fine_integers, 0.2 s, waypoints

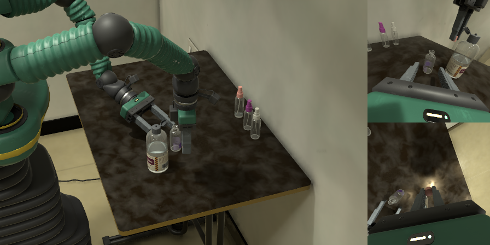R 547 -198 119, 0 0 -100, -30 -95 0, 22. L 546 -12 55, 47 -80 -37, -87 -49 -4, 61. Base. Camera 54 -1416 1127, 30 76 -58, 93 -38 -1
54665,-19791,11866,-31032,4738,71,2166,54611,-1226,5463,19107,-11475,13266,6082,0,0,0

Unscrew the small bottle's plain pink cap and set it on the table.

54090,-23745,9563,-31047,4764,72,0,53098,2968,6702,18465,-14465,12541,6300,12,7,-5
